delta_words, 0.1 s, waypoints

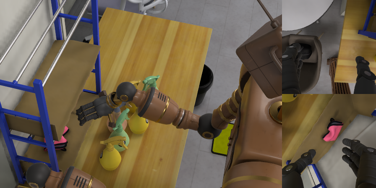R -154 1434 1081, -65 76 4, -67 -54 -50, 64, tips 0 -42 145, 23 40 147, 0 40 147, -23 40 147. L -260 1417 669, 0 100 0, 26 0 97, 126, tips 0 76 145, 23 -74 147, 0 -74 147, -23 -74 147. Camera 1640, 3 76 65, 100 -4 0

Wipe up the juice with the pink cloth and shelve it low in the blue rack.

R right 19 up 16 away 2 tipaway 5 ccw 6 tipright 1 close 1t500500500i500500500m500500500r500500500 L right 0 tipaway 0
